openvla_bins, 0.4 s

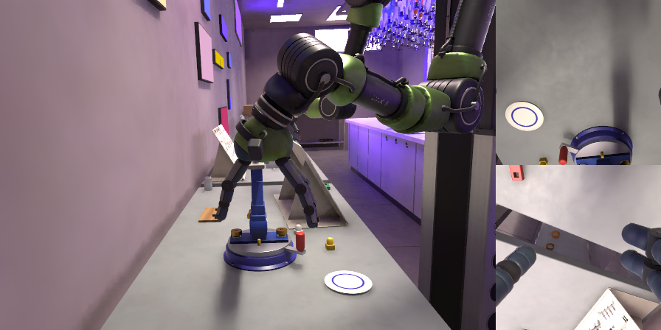R 166 -100 1634, -3 98 22, -87 8 -48, 67, tips 0 -43 145, 12 42 146, -12 42 147. L 28 77 582, 4 98 18, -96 -1 27, 126, tips 0 75 145, 12 -74 147, -12 -74 147. Base. Camera 415, -4 -98 -18

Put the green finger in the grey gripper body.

192 160 130 125 180 133 137 128 128 128 128 128 128 128 128 128 128 128 128 128 128 128 255 128 128 128 128 128 128 128 128 128 128 128 128
